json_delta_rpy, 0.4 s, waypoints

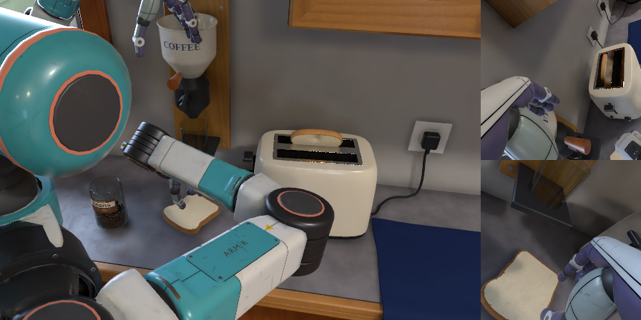R 379 226 77, 0 0 -100, 97 24 0, 21, tips 15 19 122, 15 75 123, 6 36 87, -8 32 78, -18 32 70. L 372 255 425, 0 0 -100, -100 0 0, 93, tips 15 10 122, 21 -103 119, 4 -105 123, -13 -106 119, -28 -102 98. Camera 45 -431 690, 48 67 -57, 82 -57 1

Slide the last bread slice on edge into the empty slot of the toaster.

{"right": {"position": {"x": 3.3, "y": 11.8, "z": -17.3}, "rotation": {"roll": 0.3, "pitch": -0.3, "yaw": 0.1}, "thumb": {"thumb_x": 0.1, "thumb_y": 0.0, "thumb_z": 0.0}, "index": {"index_x": -0.1, "index_y": 0.3, "index_z": 0.0}, "ring": {"ring_x": 0.0, "ring_y": 0.0, "ring_z": -0.3}, "little": {"little_x": 0.3, "little_y": 0.2, "little_z": 0.4}}, "left": {"position": {"x": 0.4, "y": -1.0, "z": -0.2}, "rotation": {"roll": 0.0, "pitch": 0.0, "yaw": -0.1}}}
